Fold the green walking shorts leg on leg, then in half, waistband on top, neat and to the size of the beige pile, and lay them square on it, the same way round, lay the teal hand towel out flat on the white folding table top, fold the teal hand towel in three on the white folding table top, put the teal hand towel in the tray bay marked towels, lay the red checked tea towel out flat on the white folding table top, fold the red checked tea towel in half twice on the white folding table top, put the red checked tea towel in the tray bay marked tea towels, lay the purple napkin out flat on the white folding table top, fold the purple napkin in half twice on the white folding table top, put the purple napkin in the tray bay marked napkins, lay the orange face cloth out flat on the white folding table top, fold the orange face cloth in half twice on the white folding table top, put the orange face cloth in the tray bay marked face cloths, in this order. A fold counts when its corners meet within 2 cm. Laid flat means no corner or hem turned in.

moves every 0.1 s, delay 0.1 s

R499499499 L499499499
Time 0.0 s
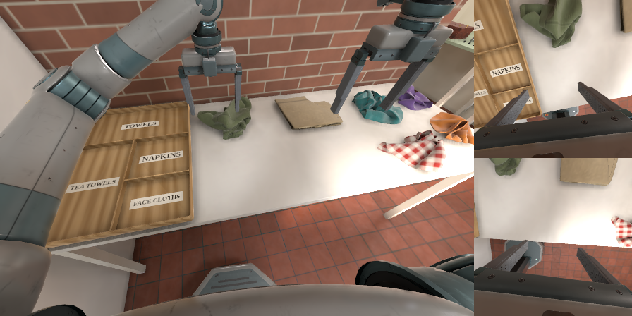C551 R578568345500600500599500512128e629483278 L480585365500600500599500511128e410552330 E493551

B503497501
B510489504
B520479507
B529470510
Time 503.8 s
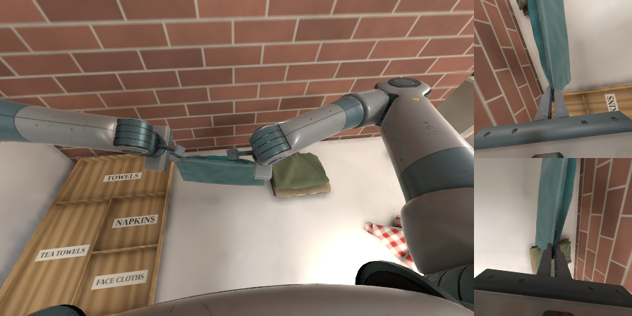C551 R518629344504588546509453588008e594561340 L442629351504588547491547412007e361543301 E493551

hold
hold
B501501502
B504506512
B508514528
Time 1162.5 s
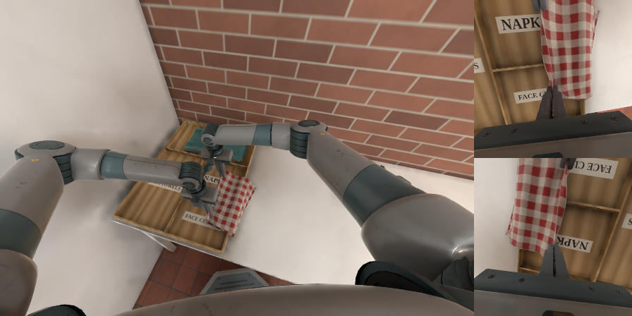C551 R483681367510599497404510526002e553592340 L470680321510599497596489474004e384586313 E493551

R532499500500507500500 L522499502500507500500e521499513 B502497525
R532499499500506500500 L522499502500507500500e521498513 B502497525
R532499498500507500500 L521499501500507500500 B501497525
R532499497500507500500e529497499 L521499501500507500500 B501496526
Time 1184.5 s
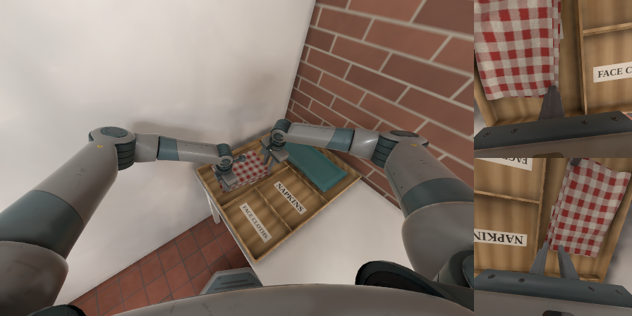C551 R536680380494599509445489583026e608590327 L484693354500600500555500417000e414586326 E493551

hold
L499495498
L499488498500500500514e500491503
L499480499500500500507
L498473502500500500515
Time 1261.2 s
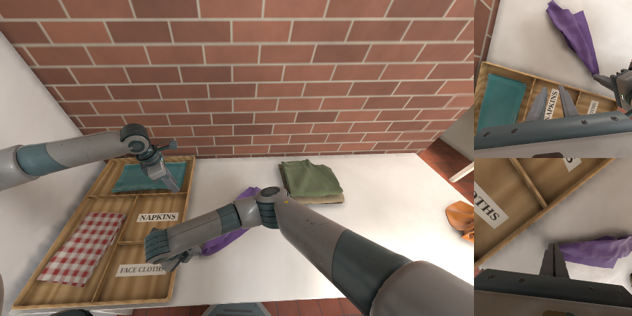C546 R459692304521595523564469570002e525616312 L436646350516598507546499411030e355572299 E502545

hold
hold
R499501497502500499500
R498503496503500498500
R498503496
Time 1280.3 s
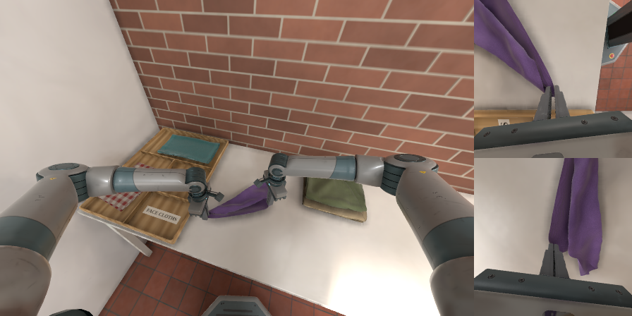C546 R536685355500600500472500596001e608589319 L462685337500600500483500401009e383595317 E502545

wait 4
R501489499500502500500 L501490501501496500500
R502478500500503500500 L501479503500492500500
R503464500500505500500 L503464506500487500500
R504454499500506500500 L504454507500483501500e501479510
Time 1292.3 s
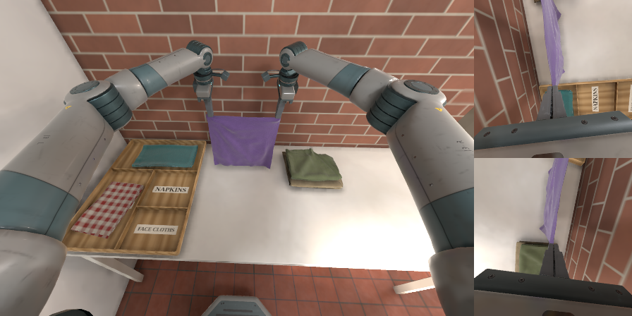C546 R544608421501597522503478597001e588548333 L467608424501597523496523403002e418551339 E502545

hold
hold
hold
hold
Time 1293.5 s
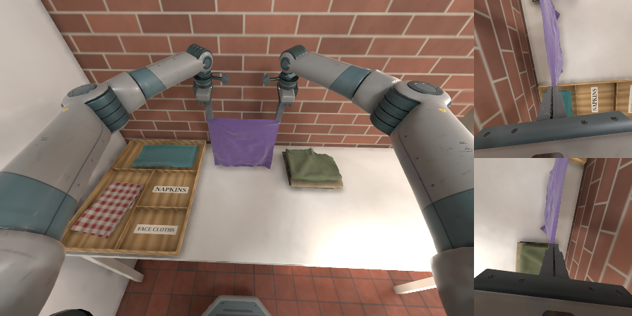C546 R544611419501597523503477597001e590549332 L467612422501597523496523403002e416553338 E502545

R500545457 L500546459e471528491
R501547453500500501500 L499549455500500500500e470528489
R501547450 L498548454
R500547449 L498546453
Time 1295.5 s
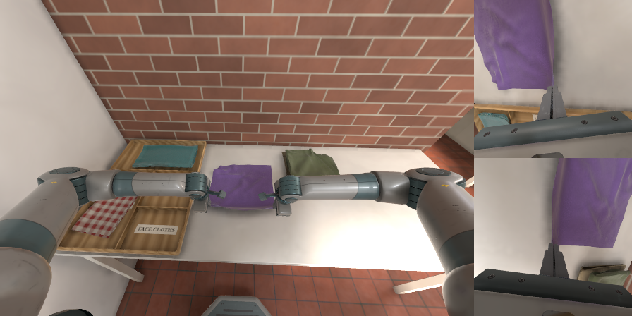C546 R542683347502596529503470595001e619592310 L464683350501596530497530405002e383598315 E502545

R498525454507500500500 L498527455507500499500
R498517463506500501500 L498518462506501499500e495521483
R499509476 L499510475e497512490
L499505487502500500500e499505496
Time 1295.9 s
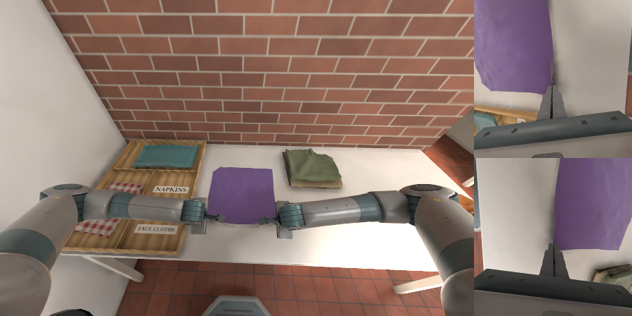C546 R541691334501593536503464593001e621601304 L463692337501593536497536407002e381607308 E502545

L500502495501500500500
L500500498
hold
hold
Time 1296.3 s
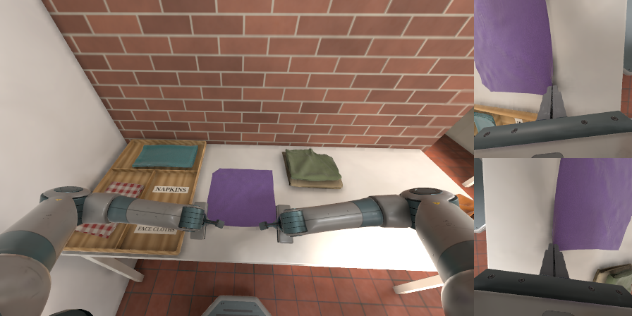C546 R541692332501593537504463593001e621603302 L463693335501593537497537407002e380608307 E502545

R500492505499500499500 L500492507499500500500
R501484514498500499500 L500483516498500500500
R501473526497500500500 L500471528497500500500
R501465535496500500500 L500462536496500500500
R502458540495500500500 L501457541495500500500
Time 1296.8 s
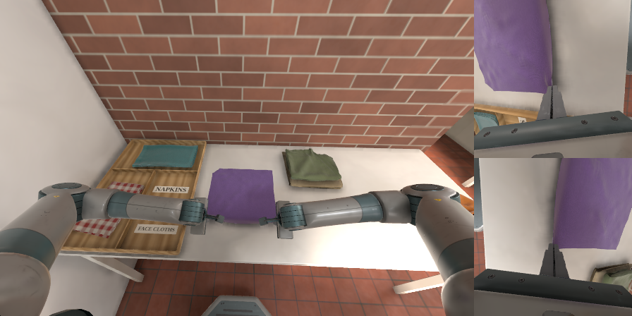C546 R541687336501594535503465594001e621598306 L463687341501594535497535406002e380603311 E502545

R502454542495500500500 L502455543495500500500
R502452542496500500500e499460519 L502453543496500500500
R502452541497500500500e498461518 L503451542497500500500
R502452540498500500500 L504450541
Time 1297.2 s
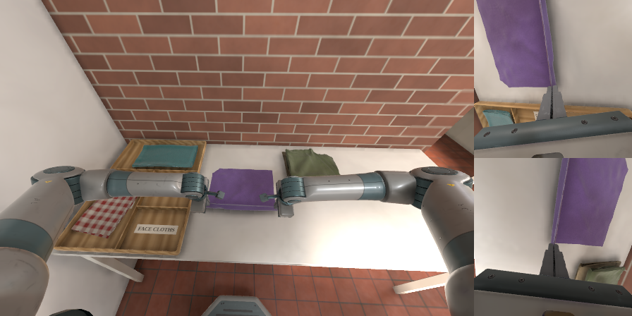C546 R542673349502595530503470595001e621586311 L463674354501595530497530405002e381592317 E502545

R502451539 L505450540e511466520
R502451540499500500500 L505449540499500501500
R502451540 L504448540
R501449541 L503449539
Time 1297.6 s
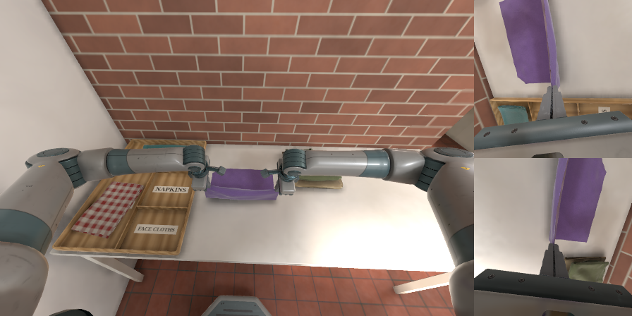C546 R543660361502596529503471596001e620578314 L465661365501596529496529404002e383584321 E502545

R500449542 L502450539
R500449542500500500500 L501452540
R500452542 L500452541
R500453543 L500454542
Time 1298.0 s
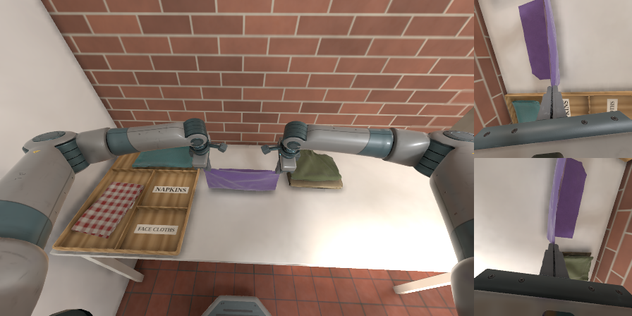C546 R543643376501596528503472596001e617566319 L465644379500596528496528404002e387573327 E502545

R500454545 L500455542
R500455548e478475515 L500457543
R501458549502500500500e478478514 L501458544502500499500
R501460550e475479515 L502460547
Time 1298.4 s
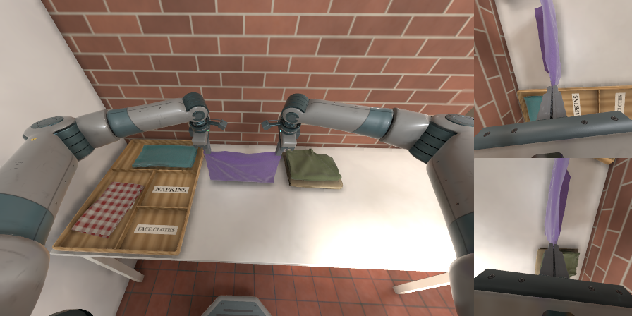C546 R543631388501596528503472596001e613561322 L465632391500596528496528404002e391567330 E502545

R502464550503500500500e474484515 L503461550503499500500
R502464552503500500500e470484515 L503461553503499500500
R503466554504500500500e467486516 L502461554503500500500
R503468555e463488516 L502466555504500500500
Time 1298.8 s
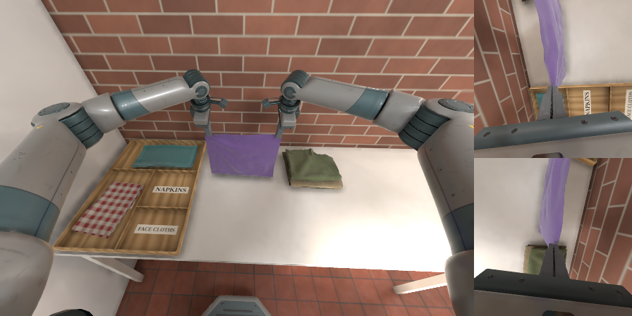C546 R544620404501596529503471596001e606554326 L466620407501596530497530405002e399560334 E502545

R502472553504500500500e460489516 L502472554504500500500
R501476547505500500500 L502479548505500500500e540489512
R501482538506500499500 L501485539505500500500
R501487524 L501490525505500500500
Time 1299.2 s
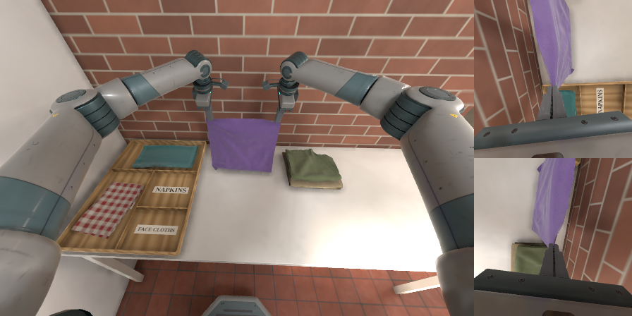C546 R544611421501595532503468595001e595550330 L467611424501595532497532405002e410555337 E502545

L500494512
R500496503
hold
hold
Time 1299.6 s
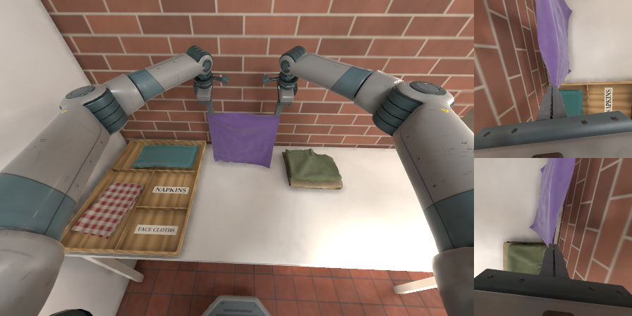C546 R544608427502593536503464593001e591549332 L467609430501593536497536407002e414554338 E502545

hold
L500499499
hold
hold
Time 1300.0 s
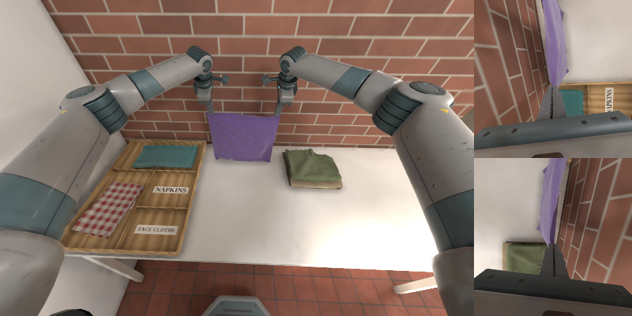C546 R544608427502593536503464593001e591549332 L467609430501593536497536407002e414554338 E502545

hold
hold
hold
hold
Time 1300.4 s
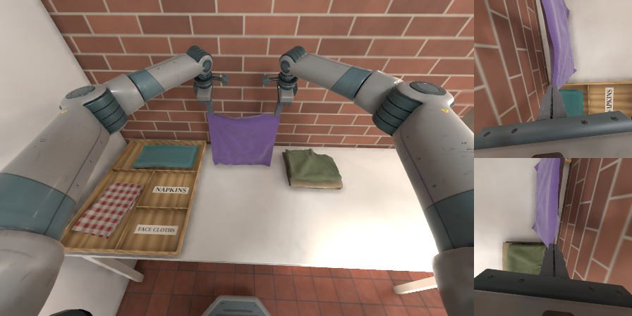C546 R544608427502593536503464593001e591549332 L467609431501593536497536407002e414554338 E502545

hold
hold
hold
hold
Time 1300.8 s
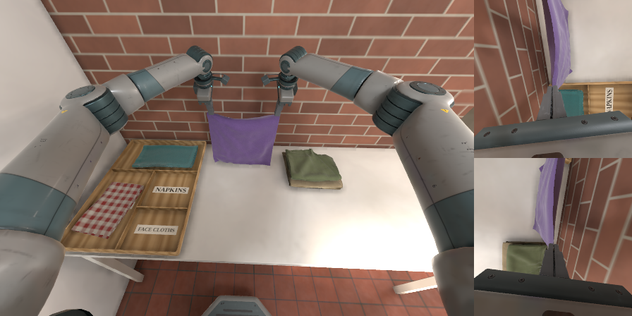C546 R544608427502593536503464593001e591549332 L467609431501593536497536407002e414554338 E502545

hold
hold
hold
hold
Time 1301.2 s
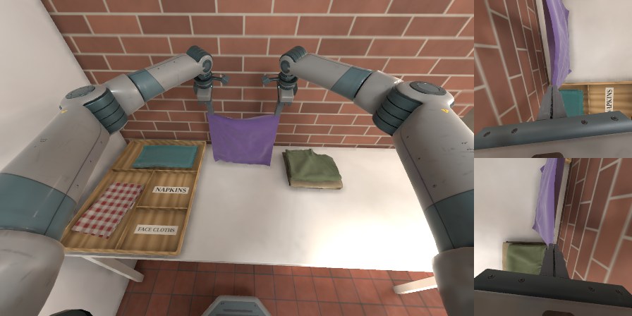C546 R544608427502593536503464593001e591549332 L467609431501593536497536407002e414554338 E502545

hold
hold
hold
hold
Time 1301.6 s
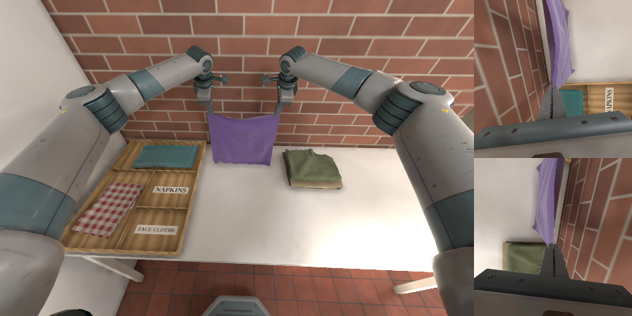C546 R544608427502593536503464593001e591549332 L467609431501593536497536407002e414554338 E502545

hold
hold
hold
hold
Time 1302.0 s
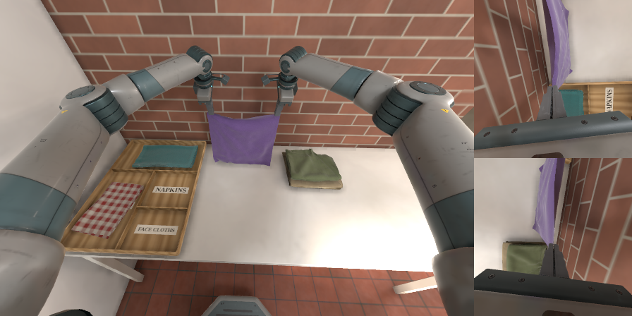C546 R544608427502593536503464593001e591549332 L467609431501593536497536407002e414554338 E502545

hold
R500496491499500500500 L499496491499500500500
R499493484 L499493483
R500489474498500500500 L499489473498500500500
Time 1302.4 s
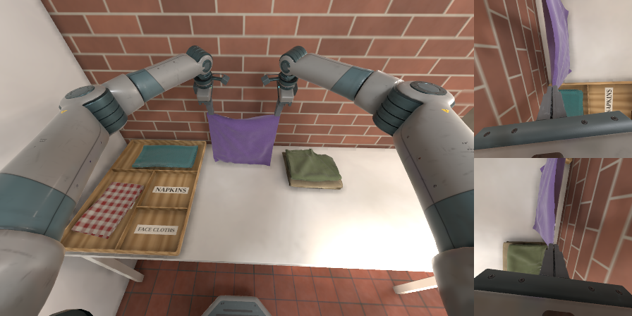C546 R544608426502594535503465594001e592548331 L467608429501594535497535407002e413554338 E502545

R500487466498500501500 L500486465498500500500
R500487461497500501500 L499485461497500500500
R501489459497500500500 L498487459497500500500
R500492458497500500500 L498490460497500500500e481494494
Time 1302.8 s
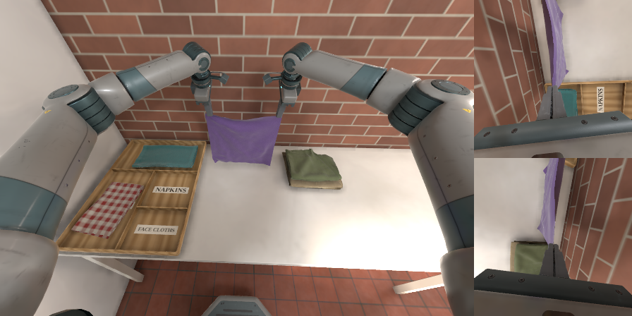C546 R544604415501594533503467594001e600547328 L467604418501594534497534406002e405552336 E502545

R498494458497500500500 L498493460496500500500
R497497459497500500500 L499495460
R497498459497500500500 L500497458497500500500
R498499459497500500500 L500497457497500500500
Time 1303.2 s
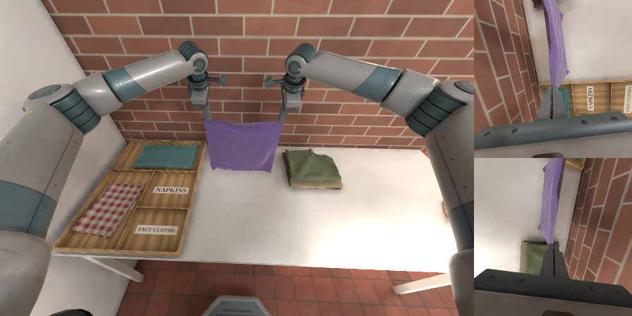C546 R544604405501595531503468595001e605546326 L466603408501595531497531405002e400552334 E502545

R499498459497500500500 L500498456
R499497458497500500500 L499499456497500500500
R499497457497500500500 L499500457497500500500
R498497457497500500500 L497500457497500501500
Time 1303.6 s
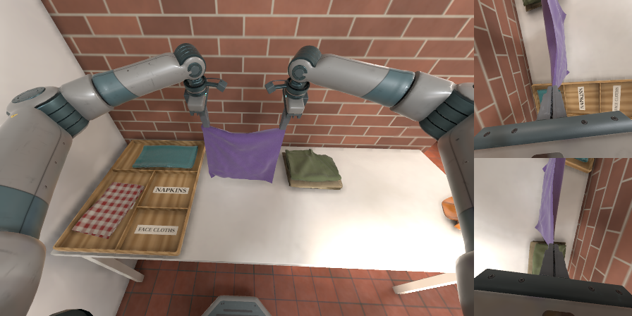C546 R543603392501596529503471596001e611546323 L466603395501596529497529404002e394552332 E502545

R497498457497500500500e511497492 L497500457497500500500e487499494
R497499458497500500500 L496500457497500500500
R498499458497500500500 L497500457497500500500
R499499457497500500500 L497499458
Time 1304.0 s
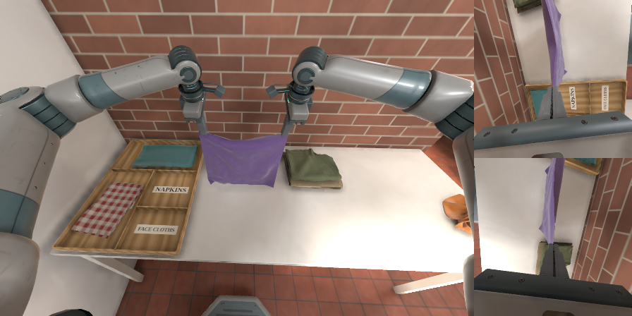C546 R543602379501596527503473596001e615544320 L465602382501596527497527404002e389551329 E502545

R499499456497500500500 L498498459497500500500
R498499456497500500500 L498498458
R498499457 L499498459497500500500
R499500462497500500500 L498499463
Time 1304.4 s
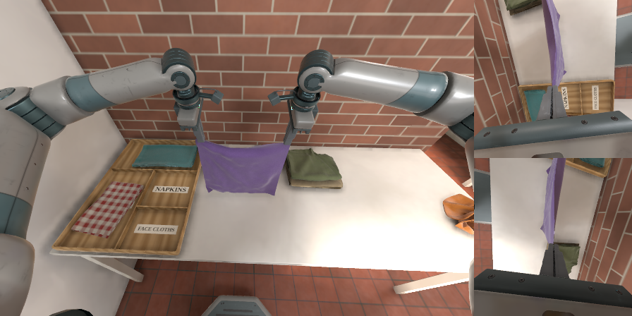C546 R542601365501597524503476597001e620543317 L465601368501597525497525403002e384550327 E502545

R499501469 L498500469
R500501479 L498501480498500501500
hold
L499500495
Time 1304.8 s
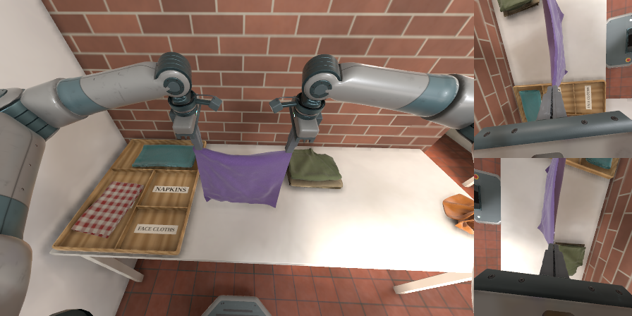C546 R542602358501597523503477597001e622544316 L464601361501597523497523403002e383550326 E502545

R500499498
hold
hold
hold
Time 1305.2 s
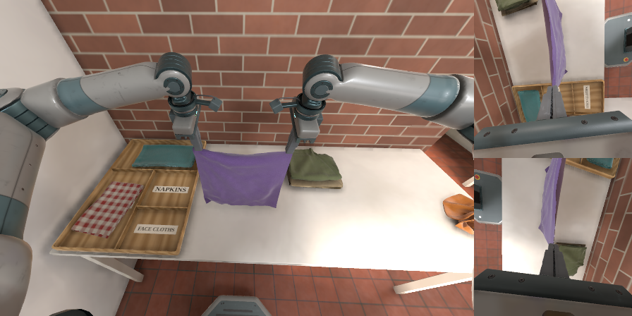C546 R542602357501597522503478597001e622544316 L464602360500598522497522403002e383550326 E502545

hold
hold
L500499498
R500499497 L500499497 B501500500
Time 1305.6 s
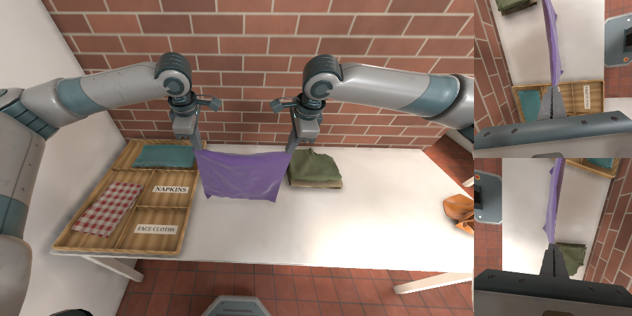C546 R542602357501597522503478597001e622544316 L464602360500598522497522403002e383550326 E502545

R499499495 L500499494 B503500500
R499499492 L499499492 B506500500
R499499490 L499499491 B508500500
R499500488e503497498 L499500489 B509500499
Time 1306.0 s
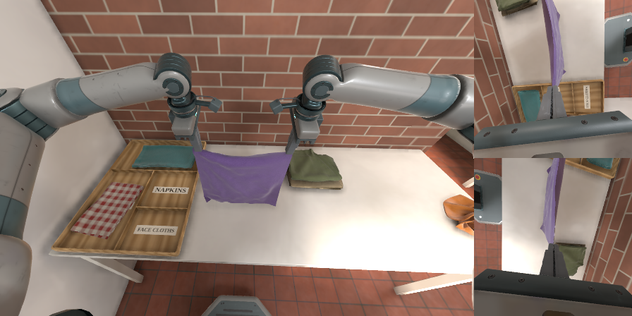C546 R542602356501597522503478597001e622544316 L464601359500597522497522403002e382550326 E502545

R499500486 L499500486 B511499499
R499499483 L499499482 B513499500
R499499481 L499499480 B514500500
R499499480 L499499479 B514500499
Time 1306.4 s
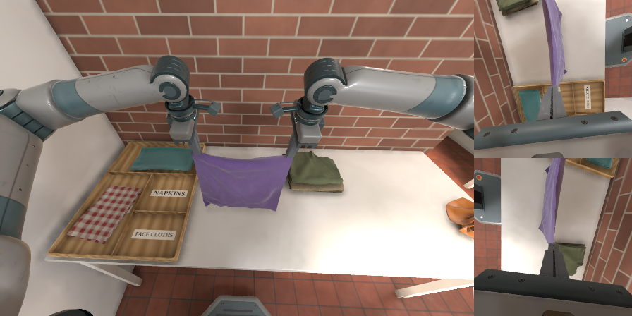C546 R542602352501597523503477597001e622543314 L464602355500597522497522403002e381550325 E502545

R498499478 L498499478 B515499499
R498499477 L498499477 B516499500
R499499476 L499499476e494497497 B516500500
R498499476 L498499477 B516500499
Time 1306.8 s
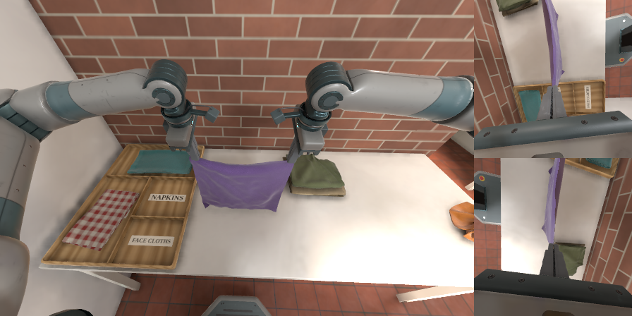C546 R541602344501597523503477597001e623542314 L463602347500597523497523403002e380550324 E502545

R498499476 L498499476 B516499499
R498499477 L498499476 B516499500
R499500478 L499499477 B515500500
R498499479 L498499479 B514500499
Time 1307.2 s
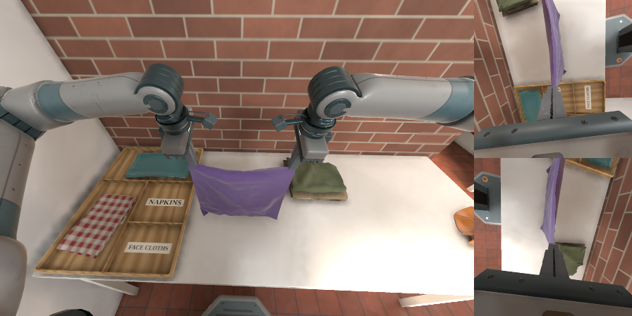C546 R541602337501597523503477597001e624542314 L463601340500597523497523403002e379549324 E502545

R498499480 L498499480 B513500499
R498499481 L498499482 B512500500
R499499484 L499499484 B510500500
R499499486 L499499486 B508499500
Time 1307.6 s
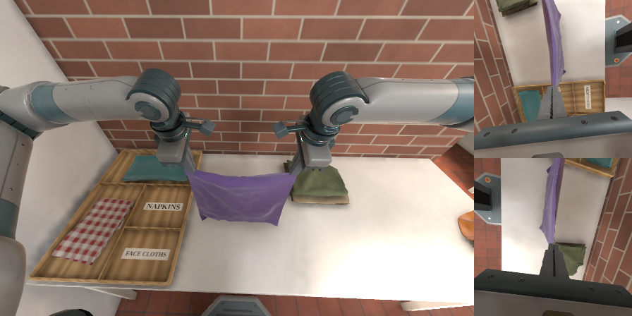C546 R540602332501597523503477597001e624541313 L462602336500597523497523403002e379548323 E502545

R499499489 L500499488 B506499500
R500499491 L500499490 B505500500
R500499493
R499499496 L499499496
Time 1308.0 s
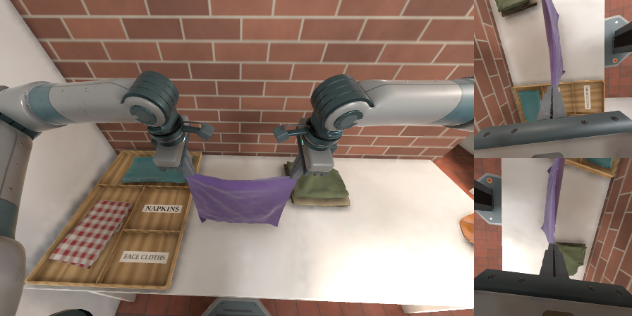C546 R540602329501597522503478597001e623541314 L462601332500597522497522403002e378548323 E502545

hold
hold
hold
hold
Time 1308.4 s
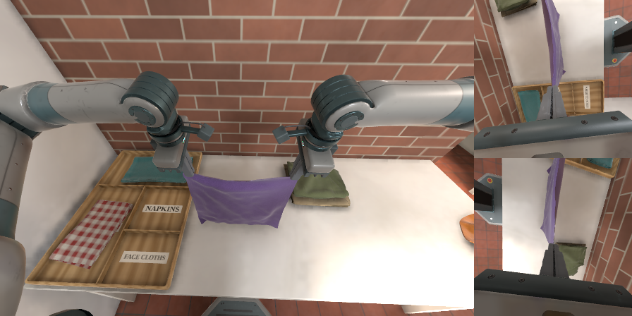C546 R540602329501597522503478597001e624541314 L462601332500597522497522403002e379548324 E502545

hold
hold
hold
hold
